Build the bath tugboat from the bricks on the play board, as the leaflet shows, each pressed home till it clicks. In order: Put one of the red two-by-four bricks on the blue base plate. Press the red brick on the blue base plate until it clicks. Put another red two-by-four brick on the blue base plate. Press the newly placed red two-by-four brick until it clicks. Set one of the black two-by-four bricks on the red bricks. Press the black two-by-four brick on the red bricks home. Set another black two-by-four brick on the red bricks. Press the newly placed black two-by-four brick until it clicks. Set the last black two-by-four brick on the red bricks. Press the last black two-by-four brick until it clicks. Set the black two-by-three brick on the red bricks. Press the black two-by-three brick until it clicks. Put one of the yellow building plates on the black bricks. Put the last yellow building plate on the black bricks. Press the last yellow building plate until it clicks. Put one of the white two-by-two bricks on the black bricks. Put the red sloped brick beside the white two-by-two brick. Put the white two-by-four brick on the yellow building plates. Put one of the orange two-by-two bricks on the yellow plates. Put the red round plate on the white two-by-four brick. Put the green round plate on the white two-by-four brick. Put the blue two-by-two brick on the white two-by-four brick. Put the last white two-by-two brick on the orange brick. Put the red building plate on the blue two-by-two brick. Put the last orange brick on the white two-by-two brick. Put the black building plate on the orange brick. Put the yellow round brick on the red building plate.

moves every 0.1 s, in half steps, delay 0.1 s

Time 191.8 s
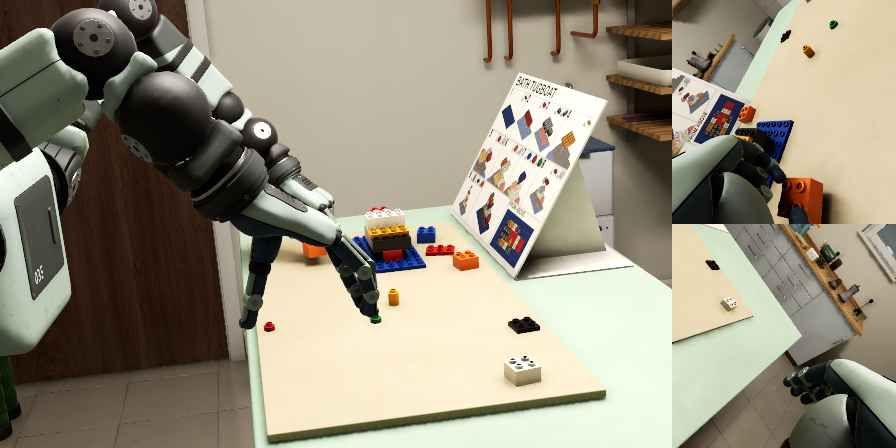C515 R490570434500600500597500524080t513490603i518589604m503589605r489590602e409537404 L482609621500600500409500541016t514481591i515442592m506463557r492466551e416510617

Lt500491497i501509497
hold
Lt501489496i502510496m500499498r500499498
L498496501
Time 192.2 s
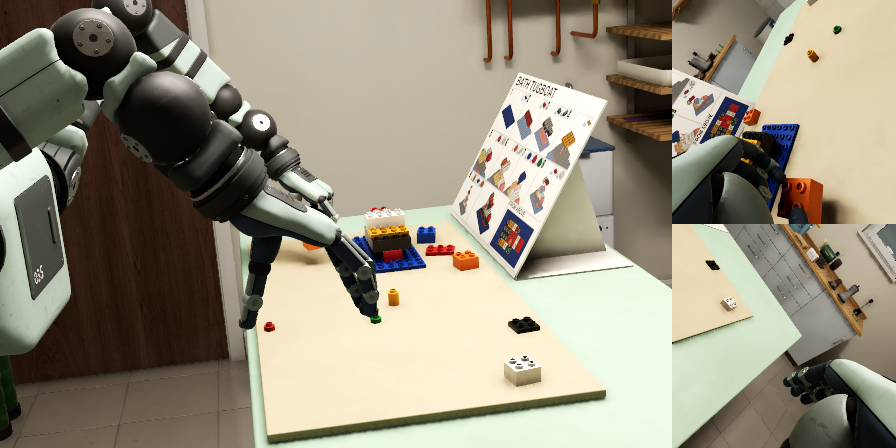C515 R490570434500600500597500524080t513490603i518589604m503589605r489590602e409537404 L482608622500600500409500541016t514481591i514442592m506463556r492465550e415510617

L500482500t501488496i502512495m500500498
L506466499500502500500
L523450496498508501500m500500498r500499499
L539442491498512501500
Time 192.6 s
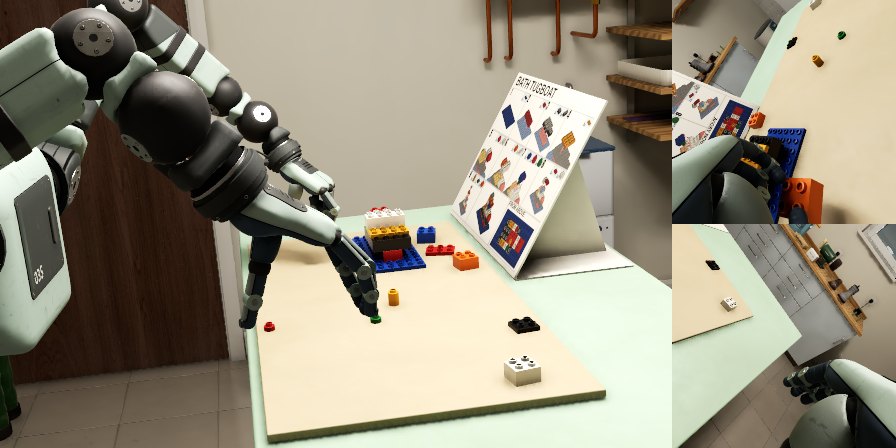C515 R490570434500600500597500524080t513490603i518589604m503589605r489590602e409537404 L483603621500600500409500542016t514481591i515442592m506463554r492464548e414508616

L561448490498514501500
L580458486497518502500
L590472485497518502500
L594486483497518499500
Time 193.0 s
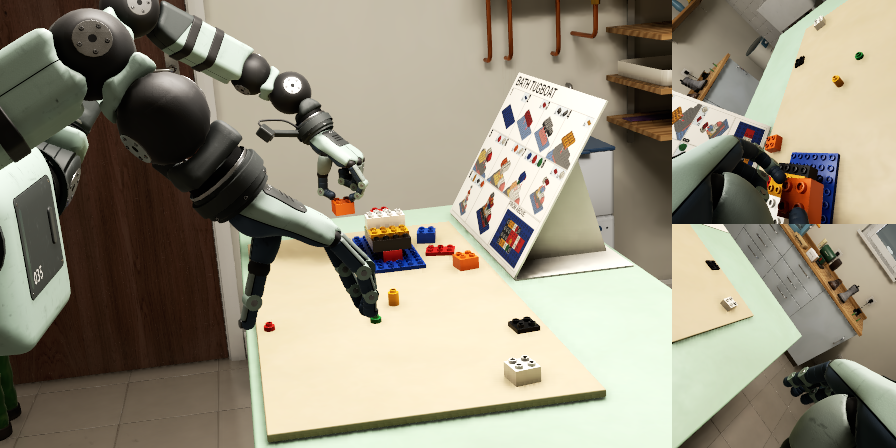C515 R490570434500600500597500524080t513490603i518589604m503589605r489590602e409537404 L498593619498600498415499553016t514481591i515442592m506463552r492463548e419510615

L576512484497514499500
L552534491497512499500
L529538497
L512532500
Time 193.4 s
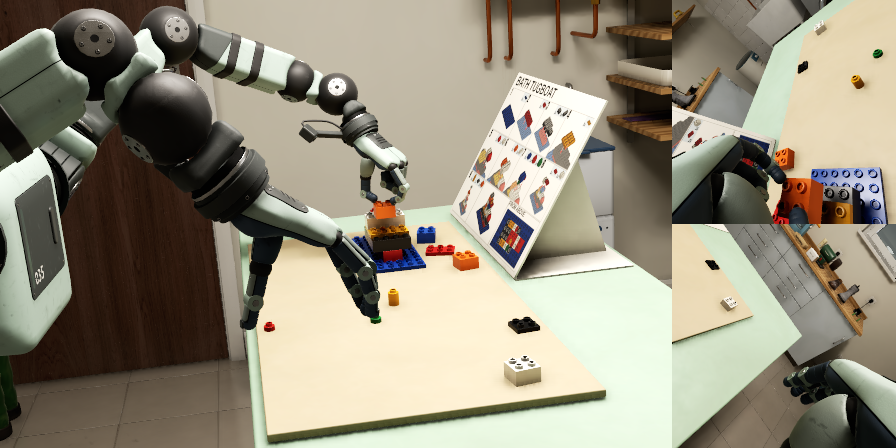C515 R490570434500600500597500524080t513490603i518589604m503589605r489590602e408537404 L513598616497600497421500561016t514481591i515442592m506463552r492463548e433524617

L502516499
L497504499500502500500
hold
hold
